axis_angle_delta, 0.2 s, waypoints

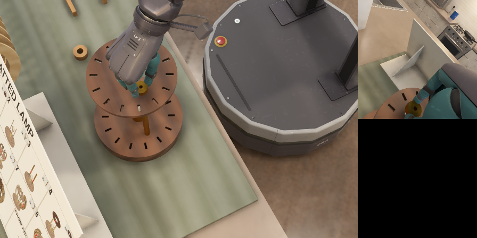R 680 328 1186, -4 3 -100, 94 34 -3, 1, tips 16 32 122, 15 65 123, 7 32 70, -8 28 64, -17 31 56. Base. Camera 835 809 2163, -17 -37 -91, -90 44 -1

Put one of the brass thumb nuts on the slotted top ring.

position: 0.0 0.1 -0.1; gripper: 0.0; thumb: 0.1 1.9 -0.7; index: 0.2 -1.7 -0.4; middle: 0.0 0.0 0.0; ring: 0.0 0.0 -0.1; little: 0.1 0.0 0.1
